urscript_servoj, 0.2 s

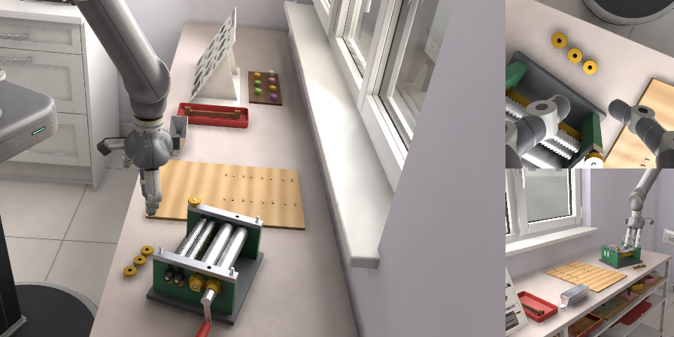R joints -1 21 24 133 -27 34 -104, 412 151 169, 0 0 -100, -71 70 0, 40, tips 0 -33 176, 30 125 157, 0 30 178, -30 125 157. Torso joints 779. Base. Camera 961 -597 858, -32 78 -54, 89 44 10
servoj([-0.0149, 0.3710, 0.4262, 2.3204, -0.4671, 0.5850, -1.8160])
rq_move(188)
set_thumb([0.000, -0.033, 0.176])
set_index([0.030, 0.125, 0.157])
set_middle([0.000, 0.030, 0.178])
set_ring([-0.030, 0.125, 0.157])
set_torso([0.779])
set_base([0.000, 0.000, 0.0000])

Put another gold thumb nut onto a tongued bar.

servoj([0.0513, 0.4087, 0.4933, 2.3339, -0.5649, 0.5583, -2.1055])
set_index([0.030, 0.124, 0.157])
set_ring([-0.030, 0.124, 0.157])
set_base([0.000, 0.000, 0.0001])
